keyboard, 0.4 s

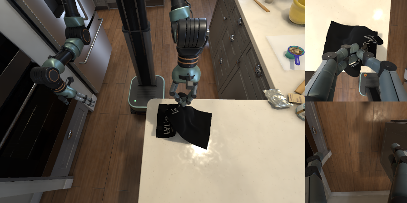R -458 622 345, 0 100 0, 100 0 -6, 126, tips 0 -75 146, 12 74 147, -12 74 147. L 74 458 244, -3 93 -37, -100 0 8, 0, tips 0 10 146, 12 -2 148, -12 -4 146. Camera 1586, -8 88 47, 100 9 0

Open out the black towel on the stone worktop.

L> a27 r32 w3 k4
